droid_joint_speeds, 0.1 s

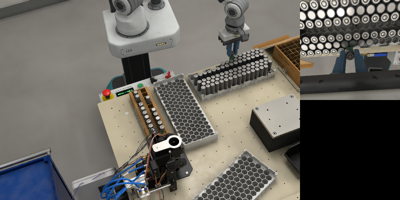R joints -44 27 104 0 49 36, 434 361 101, 0 0 -100, 14 -99 0, 17. Torso joints 430. Camera 1484 -107 1144, -65 6 -76, 21 97 -9

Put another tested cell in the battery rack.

[0.00, 0.05, 0.02, 0.00, -0.07, 0.00, 0.89, 0.000]
